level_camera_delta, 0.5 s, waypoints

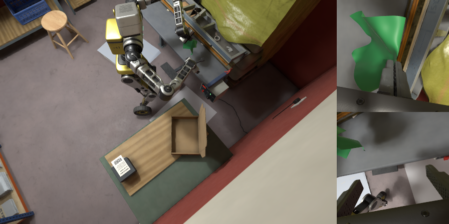R 192 1320 831, 22 84 49, 62 27 -73, 109. L 185 1311 1078, 46 82 35, 65 -58 50, 2. Base. Camera 2233, 0 95 33, 100 0 0

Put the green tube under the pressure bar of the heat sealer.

R500500500 L532546526509500487499 B500500500
